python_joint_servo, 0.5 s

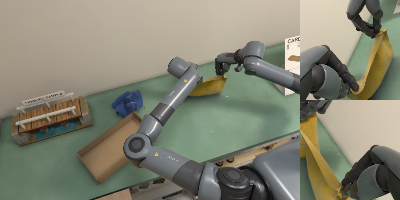R joints 43 48 -33 114 46 -78 34, 620 -123 184, 8 3 -100, 93 37 8, 0, tips 16 38 125, 24 52 125, 6 50 126, -13 47 121. L joints 67 56 -56 107 74 -57 17, 622 40 201, 7 -7 -100, -66 74 -10, 0, tips 8 -47 121, 23 -42 122, 6 -46 63, -14 -43 56. Torso joints 660. Camera -50 464 1027, 60 -19 -77, -38 -92 -7
right.servo_j([0.754, 0.831, -0.572, 1.988, 0.800, -1.362, 0.587])
right.gripper.move(0.000)
right.move_thumb(0.016, 0.038, 0.125)
right.move_index(0.024, 0.052, 0.125)
right.move_middle(0.006, 0.050, 0.126)
right.move_ring(-0.013, 0.047, 0.121)
left.servo_j([1.169, 0.983, -0.974, 1.870, 1.300, -0.989, 0.298])
left.gripper.move(0.000)
left.move_thumb(0.008, -0.047, 0.121)
left.move_index(0.023, -0.042, 0.122)
left.move_middle(0.006, -0.046, 0.063)
left.move_ring(-0.014, -0.043, 0.056)
torso.move(0.660)

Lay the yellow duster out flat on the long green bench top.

right.servo_j([0.672, 0.849, -0.591, 2.070, 0.764, -1.371, 0.624])
right.move_thumb(0.019, 0.059, 0.117)
right.move_index(0.023, 0.041, 0.121)
right.move_middle(0.006, 0.043, 0.123)
right.move_ring(-0.012, 0.047, 0.121)
left.servo_j([1.107, 1.039, -1.011, 1.999, 1.262, -0.977, 0.339])
left.move_thumb(0.019, -0.065, 0.114)
left.move_index(0.022, -0.026, 0.113)
left.move_middle(0.006, -0.045, 0.063)
left.move_ring(-0.013, -0.043, 0.056)
torso.move(0.661)
